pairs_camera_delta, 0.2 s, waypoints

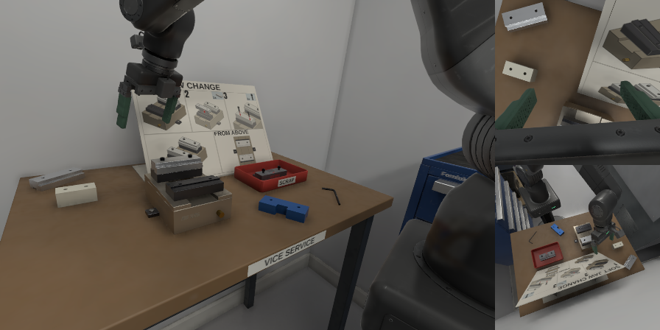R -236 -106 570, -39 79 47, 52 -23 82, 110. Camera 265, 7 -95 -31

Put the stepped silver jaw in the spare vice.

position x=-58 y=+1 z=-12 rotation rx=+0.9 ry=-3.6 rz=+0.1
